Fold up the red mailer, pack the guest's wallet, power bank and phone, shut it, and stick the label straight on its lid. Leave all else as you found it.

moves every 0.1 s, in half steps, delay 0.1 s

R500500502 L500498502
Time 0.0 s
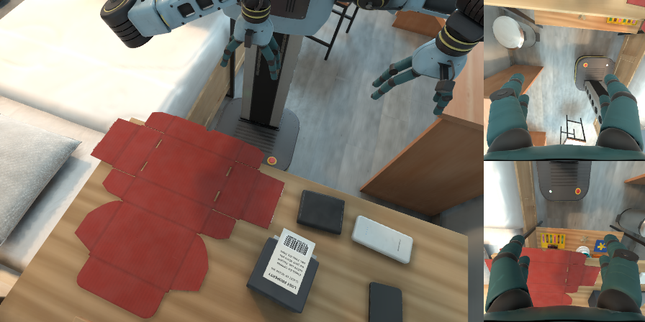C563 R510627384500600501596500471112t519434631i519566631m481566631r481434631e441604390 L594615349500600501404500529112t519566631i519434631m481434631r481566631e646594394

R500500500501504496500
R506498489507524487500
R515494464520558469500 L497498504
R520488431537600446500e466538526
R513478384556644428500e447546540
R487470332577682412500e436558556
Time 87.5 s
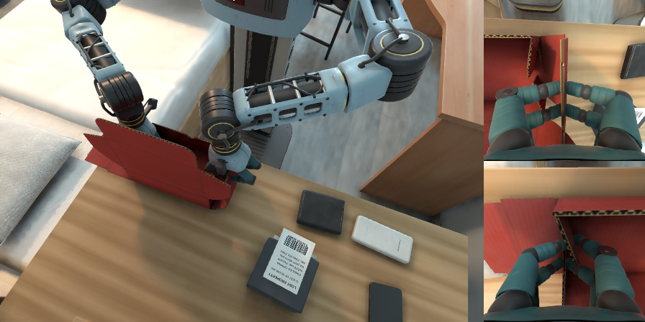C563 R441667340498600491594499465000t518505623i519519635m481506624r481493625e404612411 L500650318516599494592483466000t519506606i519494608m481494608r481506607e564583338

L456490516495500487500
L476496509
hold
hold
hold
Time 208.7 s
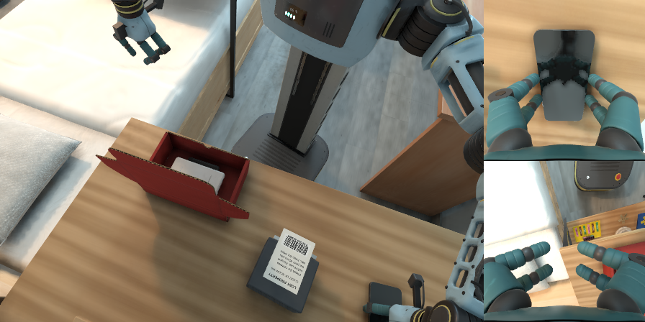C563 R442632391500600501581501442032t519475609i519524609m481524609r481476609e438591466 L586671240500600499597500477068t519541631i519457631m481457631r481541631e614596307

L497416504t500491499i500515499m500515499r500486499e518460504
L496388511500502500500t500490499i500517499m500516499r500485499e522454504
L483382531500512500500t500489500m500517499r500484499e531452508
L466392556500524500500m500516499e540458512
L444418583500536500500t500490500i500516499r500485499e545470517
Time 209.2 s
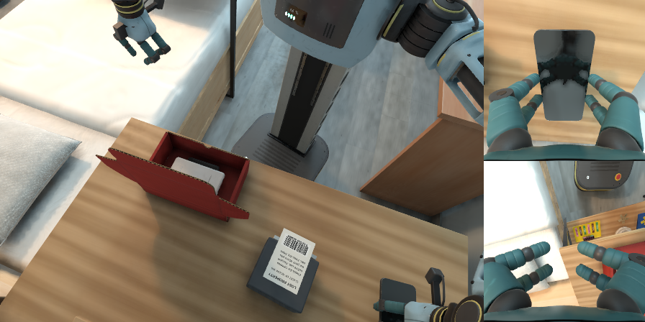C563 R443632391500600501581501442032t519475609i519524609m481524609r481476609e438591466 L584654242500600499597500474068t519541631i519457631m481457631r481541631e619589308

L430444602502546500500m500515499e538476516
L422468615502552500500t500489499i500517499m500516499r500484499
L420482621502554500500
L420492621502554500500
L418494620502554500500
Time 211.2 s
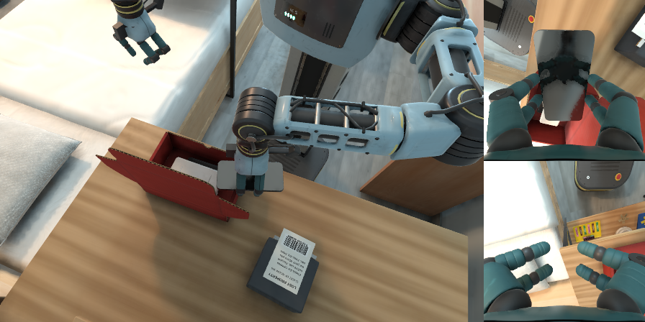C563 R442632391500600501581501442032t519475609i519524609m481524609r481476609e438591466 L507644314501600500495500400068t519541631i519457631m481457631r481541631e585581307

L364502538500540502500e367512561
L372500535499536504500t500490500i500516499m500515499r500486499e376512569
L389500535499532504500
L417500528499524504500
L451500519
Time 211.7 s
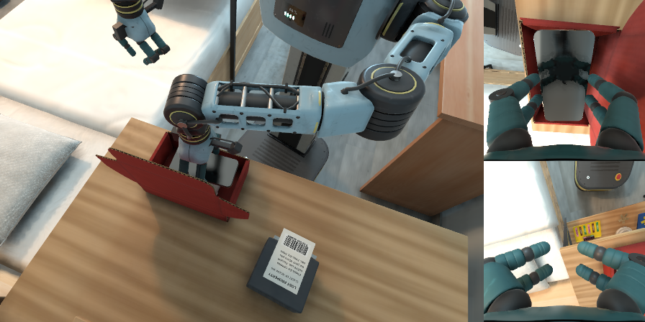C563 R442632391500600501581501442032t519475609i519524609m481524609r481476609e438591466 L481645320501600501470501405068t519541631i519457631m481457631r481541631e558583319

L478500510i500517499m500516499r500485499
Lt500489499i500518499m500517499r500484499
L500498502500502502500
hold
hold
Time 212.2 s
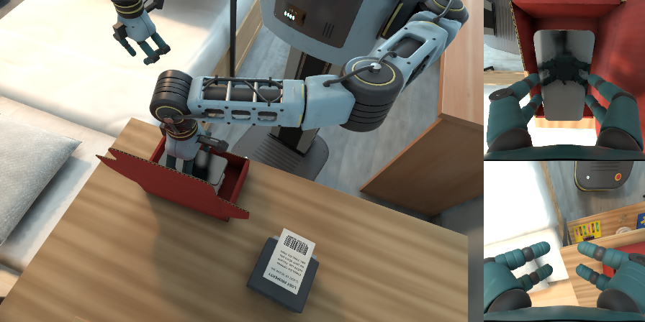C563 R442632391500600501581501442032t519475609i519524609m481524609r481476609e438591466 L476645322500600500466500406068t519541631i519457631m481457631r481541631e552585324

L504522503
L505544503500502500500i500517499m500516499r500485499
L506564501
L504570501
L504562501500502502500
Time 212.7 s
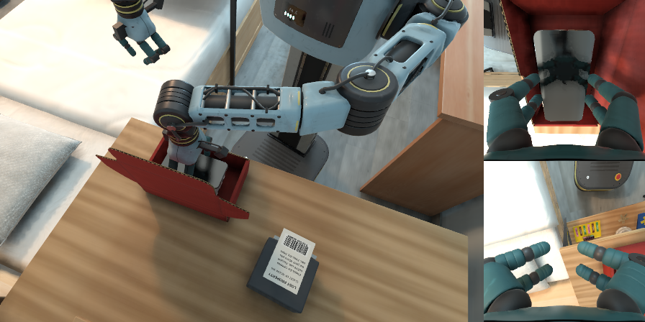C563 R442632391500600501581501442032t519475609i519524609m481524609r481476609e438591466 L476652322500600501465500406068t519541631i519457631m481457631r481541631e552588324

L504550503
L504534503
L504522503
L504512503
hold
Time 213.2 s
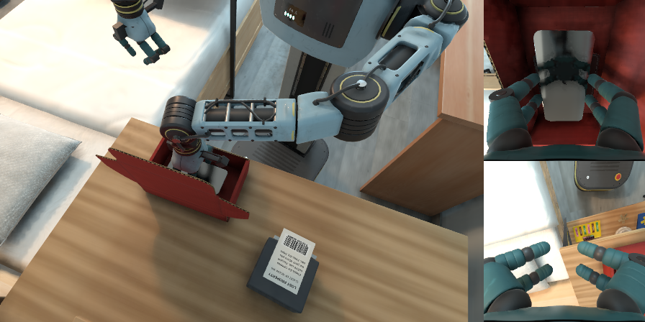C563 R442632391500600501581501442032t519475609i519524609m481524609r481476609e438591466 L476661322499600500464500407068t519541631i519457631m481457631r481541631e552593324

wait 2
L502498500t500493500i500512500m500512500r500489500
Lt500498500i500504500m500504500r500496500
Lt500501500i500499500m500499500r500501500
Lt500503500i500497500m500497500r500503500
Lt500505500i500495500m500495500r500505500
Lt500507500i500494500m500494500r500507500
Lt500505500i500497500m500497500r500505500
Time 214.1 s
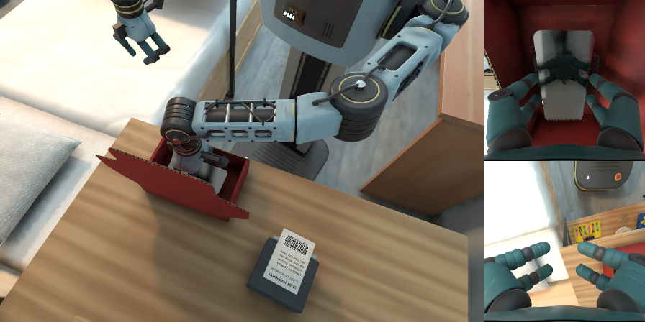C563 R442632391500600501581501442032t519475609i519524609m481524609r481476609e438591466 L476662322499600500464500407074t519544631i519454631m481454631r481544631e552593324

hold
L504496501
L504482501
L502462500
Re500500498 L504432501e500462500
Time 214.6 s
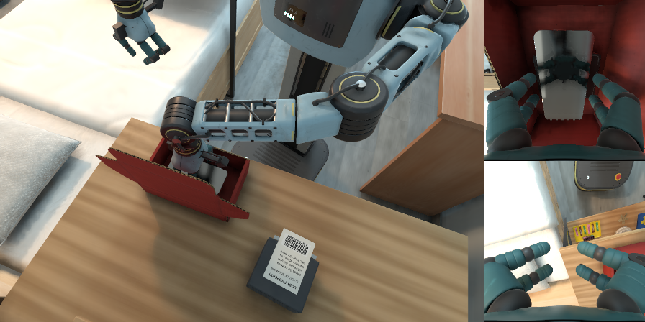C563 R442632391500600501581501442032t519475609i519524609m481524609r481476609e438591466 L476661322499600500464500407082t519549631i519451631m481451631r481549631e552593324

L508408502500498500500
L529392498500490500500
L555394493500480500500
L587418483500468498500
L612448472500456498500e602466441
